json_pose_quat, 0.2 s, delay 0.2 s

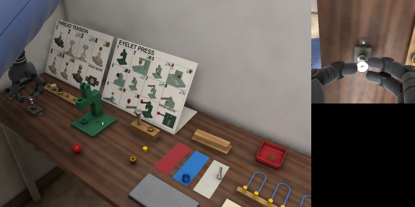R 538 306 74, 2 2 -100, 100 5 2, 16, tips 0 -22 158, 15 17 160, -15 17 160. Base. Camera 103 -750 763, 63 51 -58, 63 -78 0
{"arm": {"position": [0.538, 0.306, 0.074], "rotation": [0.002, -0.689, -0.725, -0.014], "gripper": 0.016, "thumb": [0.000, -0.022, 0.158], "index": [0.015, 0.017, 0.160], "middle": [-0.015, 0.017, 0.160]}, "base": [0.000, 0.000, 0.000]}

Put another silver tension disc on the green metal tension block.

{"arm": {"position": [0.539, 0.306, 0.067], "gripper": 0.001, "thumb": [0.000, -0.019, 0.157], "index": [0.015, 0.014, 0.159], "middle": [-0.015, 0.014, 0.159]}}
